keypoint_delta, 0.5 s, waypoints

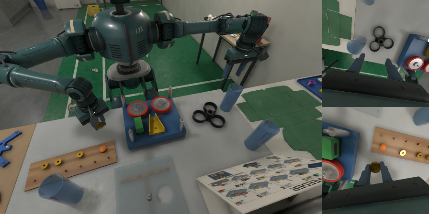R -260 528 351, 0 100 0, -72 0 -70, 27. L 329 400 546, 0 100 0, -97 0 -26, 60. Base. Camera 693, 1 76 65, 100 -1 0

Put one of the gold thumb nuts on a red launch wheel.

R661480614476500508525500492 L500500500 B500500500
